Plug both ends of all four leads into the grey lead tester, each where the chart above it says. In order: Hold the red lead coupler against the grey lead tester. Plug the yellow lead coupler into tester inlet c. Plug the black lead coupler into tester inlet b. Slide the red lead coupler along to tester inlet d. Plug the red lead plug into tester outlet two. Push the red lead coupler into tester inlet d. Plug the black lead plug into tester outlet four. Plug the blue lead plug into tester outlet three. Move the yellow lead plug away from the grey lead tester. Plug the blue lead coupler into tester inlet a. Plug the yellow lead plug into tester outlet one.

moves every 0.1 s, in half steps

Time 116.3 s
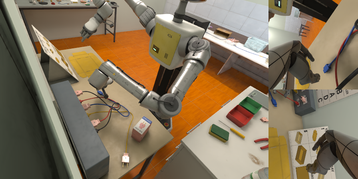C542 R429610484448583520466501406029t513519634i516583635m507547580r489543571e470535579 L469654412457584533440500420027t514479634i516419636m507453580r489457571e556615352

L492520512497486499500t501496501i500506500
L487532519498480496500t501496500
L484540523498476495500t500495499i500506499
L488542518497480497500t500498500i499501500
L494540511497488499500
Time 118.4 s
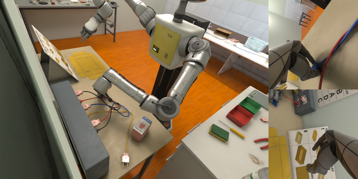C542 R429610484448583520466501406029t513519634i516583635m507547580r489543571e470535579 L467669415455586522455500411007t516467634i518434636m507453579r489457571e558623355

Lt506458478i508541476m500500496r500500497
Lt506458479i507542476m500500497r500500497
Lt506458479m500500497r500500497
Lt505460479i509543475m500500497r500500497
Lt505460479m500500497r500499497
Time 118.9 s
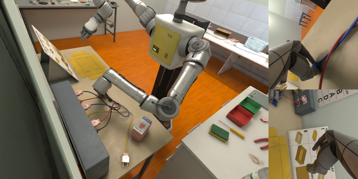C542 R429610484448583520466501406029t513519634i516583635m507547580r489543571e470535579 L467669415455586522455500411005t516464634i517433636m507453574r489456565e558623355

L504494500t505460480m500500497r500499497
L504484500t505461480m500500497r500499497
L504464498500498500500t505461480m500500497r500499497
L505446498500496500500t505461480m500499497
L511430495500492500500t505461480r500499499e505466478
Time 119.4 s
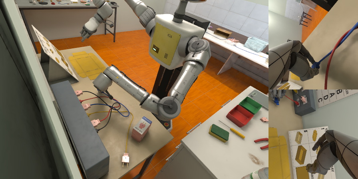C542 R429610484448583520466501406029t513519634i516583635m507547580r489543571e470535579 L468664415455586522456500410005t516464633i517433636m507453570r489455561e558620353

L516416493500488500500t505461480r500499499e512460473
L526416480501482502500t505461480m500499499e529462467
L537426466503474501500t505461480
L548442450502470499500t505461480
L555458441502466499500t505461481
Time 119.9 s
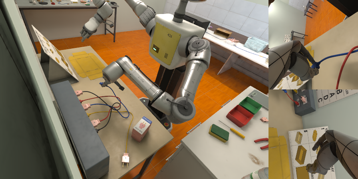C542 R429610485448583520466501406029t513519634i516583635m507547580r489543571e470535579 L474644409451586513473500404006t516464633i517433636m507451568r489454560e570611343

L557468437500464500500t505461481
L555472436500464500500t505461480
L553480433500466500500t505461480
L552488429501466502500t505461480
L549494423501464502500t505461481
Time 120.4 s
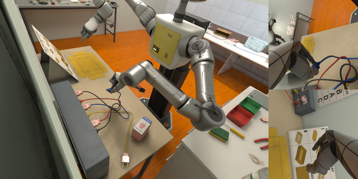C542 R429610484448583520466501406029t513519634i516583635m507547580r489543571e470535579 L490636388449586495510500400005t516464633i517433636m507451568r489454560e595606335

L548500420500466500500t505461481
L545504419500466500500t505461481
L541508420500466500500t505461480
L537512416500468500500t505461480
L532518414500472500500t505461481
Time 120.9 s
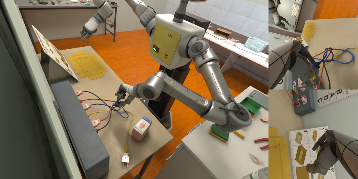C542 R429610484448583520466501406029t513519634i516583635m507547580r489543571e470535579 L502638365453586480541501409005t516464633i517433636m507451568r489454560e618602334

L523524413498476501500t504461481
L515532415498478501500t504461481
L506534414498480501500t504461480i509544474
L501534414497484499500t504461480
L499534415497488499500t504461481
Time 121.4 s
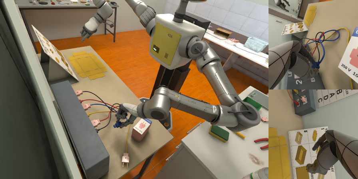C542 R429610484448583520466501406029t513519634i516583635m507547580r489543571e469535579 L505645343457586471557501418005t516464633i517433636m507451568r489454560e625602336

L495536415500492500500t504461481
L486536423500498500500t504461481
L478534440498504501500t504461481
L472528458498506501500t504461481
L474518472t504461481
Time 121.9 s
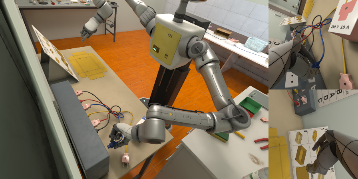C542 R429610484448583520466501406029t513519634i516583635m507547580r489543571e469535579 L501655322458586471559501419005t516464633i517433636m507451568r489454560e618607336

L483506486t504462481
L494500496t504462481
L501498502497500499500t504462481
L503498501t504462481
Lt504462481
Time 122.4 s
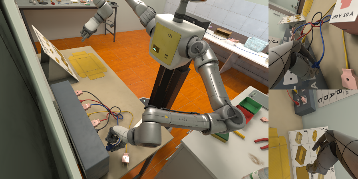C542 R429610484448583520466501406029t513519634i516583635m507547580r489543571e470535579 L498657319458586470558500419005t516464633i517433636m507451568r489454560e614608336

Lt504462481
Lt504462481
Lt504462481
Lt504462481
L499498498501498502500t504462481
L498500496503496501500t504462481
L496500495504494500500t504462481i509545474
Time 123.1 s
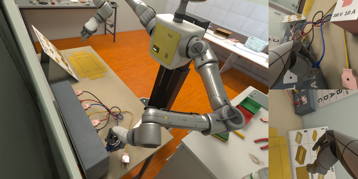C542 R429610484448583520466501406029t513519634i516583635m507547580r489543571e469535579 L497658319458586470560501420005t516464633i517433636m507451568r489454560e614608336

L496498495504494500500t504462481
L496498495503496501500t504462481
L496498495t504462481
L494498496t504462481
L494498496t504462481
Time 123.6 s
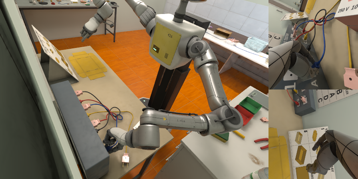C542 R429610484448583520466501406029t513519634i516583635m507547580r489543571e469535579 L495658317459586471562503422005t516464633i517433636m507451568r489454560e612609336

L493498494t504462481
L495498494t504462481
L496498495t504462481
Lt504462482
L497498499t504462482
Lt504462482
Lt504462482
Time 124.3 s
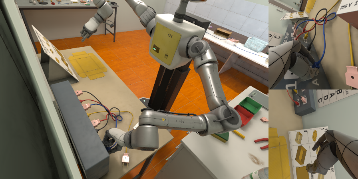C542 R430610484448583520466501406029t513519634i516583635m507547580r489543571e469534579 L494658316459587471562503422005t516464633i517433636m507451568r489454560e611609336

L497500497t504462481
L496500495t504462481i509545474
L493500494t504462482
L490502491t504462482
L489502490t504462482
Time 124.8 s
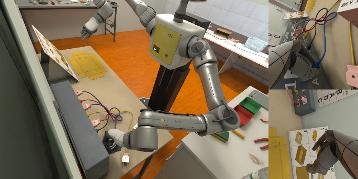C542 R430610484448583520466501406029t513519634i516583635m507547580r489543571e469534579 L494658316459587471562503422005t516464633i517433636m507451568r489454560e609609336

L488502488t504462482
L486504489t504462482
L487504490t504462482
L492502492t505460479i509543476
L496502495t505460479
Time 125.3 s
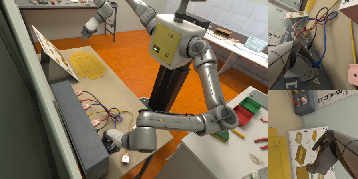C542 R430610485448583520466501406029t513519634i516583635m507547580r489543571e469534579 L493658315459587471562503422005t516463633i517432636m507451568r489454560e608610336

L499500498t505460480
L503498501t505461480
L503498503t505460480
L503498503t505460479
Lt505460479
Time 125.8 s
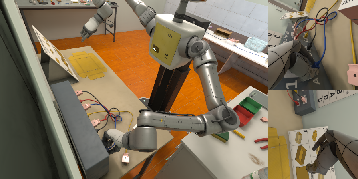C542 R429610484448583520466501406029t513519634i516583635m507547580r489543571e469534579 L493658315459586471562503422005t516464633i516432635m507451568r489454560e609609336

Lt505460479
Lt505460479
Lt503473489i506530487
Lt500493498i501508498
Lt500501500i500499500
hold
Li500500499
Lt500500499i500500499
Lt500503500i500497500
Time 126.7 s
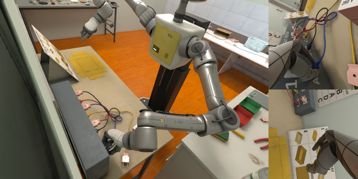C542 R429610484448583520466501406029t513519634i516583635m507547580r489543571e470535579 L493658315459586471562503422009t516466634i516429635m507451568r489454560e609609336

Lt499508500i500494500m500501505r500502504
Lt498511501i500491500m500501504r500503507
Lt498512501i500490500m500500506r500502508
Lt498510500i500491500m499500507r500501506
Li500495500r500500504
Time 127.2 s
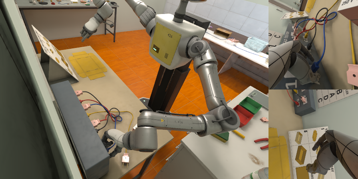C542 R429610484448583520466501406029t513519634i516583635m507547580r489543571e470535579 L493658315459586471562503422029t514480634i516417635m507452575r489457568e609609336

Lm500501505r500500503
hold
L503492503
L507476506m500500501
L515462509500496500500
